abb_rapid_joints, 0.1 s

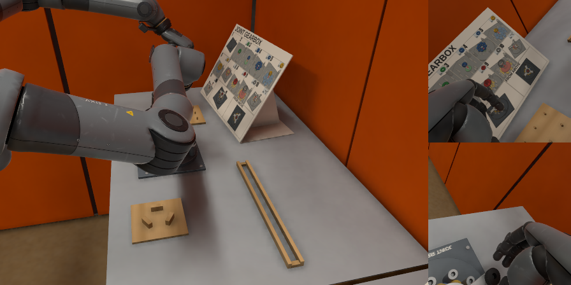R joints 60 19 -58 86 81 -66 -34, 516 145 86, 1 0 -100, -17 99 0, 37, tips 17 20 124, 26 73 125, 6 74 125, -13 40 66. L joints 68 79 -73 91 102 -44 -12, 660 321 164, 0 0 -100, -82 58 0, 45, tips 16 -4 124, 27 -88 125, 6 -44 75, -13 -41 67. Torso joints 642. Base. Camera 172 -708 559, 44 73 -52, 86 -51 0
T_ROB_R: MoveAbsJ [60.3,19.3,-57.9,85.8,80.7,-66.3,-33.5], vmax, fine, tool0;
T_ROB_R: g_MoveTo 37.4;
T_ROB_R: Set_thumb [16.8,19.8,123.8];
T_ROB_R: Set_index [25.9,73.5,125.1];
T_ROB_R: Set_middle [5.6,73.9,124.8];
T_ROB_R: Set_ring [-13.1,40.2,66.3];
T_ROB_L: MoveAbsJ [68.4,78.9,-72.8,91.5,102.4,-43.6,-12.0], vmax, fine, tool0;
T_ROB_L: g_MoveTo 45.4;
T_ROB_L: Set_thumb [16.5,-4.0,123.8];
T_ROB_L: Set_index [27.3,-88.1,125.0];
T_ROB_L: Set_middle [5.6,-43.7,74.9];
T_ROB_L: Set_ring [-13.1,-40.5,66.5];
Set_torso [642.3];
Set_base [0.0,0.0,0.0];

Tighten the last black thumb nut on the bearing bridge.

T_ROB_R: MoveAbsJ [59.5,18.8,-58.6,84.8,80.2,-65.4,-34.4], vmax, fine, tool0;
T_ROB_R: g_MoveTo 34.1;
T_ROB_R: Set_thumb [17.0,20.7,123.7];
T_ROB_R: Set_index [25.9,70.5,124.0];
T_ROB_R: Set_middle [5.6,70.9,123.8];
T_ROB_R: Set_ring [-13.2,40.0,65.9];
T_ROB_L: g_MoveTo 45.2;
T_ROB_L: Set_thumb [16.4,-4.1,123.8];
T_ROB_L: Set_index [27.6,-88.3,124.9];
T_ROB_L: Set_middle [5.6,-43.8,74.6];
T_ROB_L: Set_ring [-13.2,-40.5,66.7];
Set_base [-0.1,0.0,0.0];
